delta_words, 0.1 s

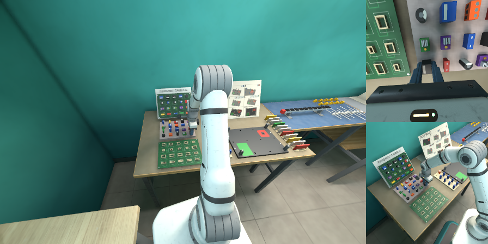R 61 636 604, 0 100 0, -11 0 99, 21. Camera 1470, 0 67 75, 100 0 0

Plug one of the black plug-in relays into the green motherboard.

R up 6 close 21
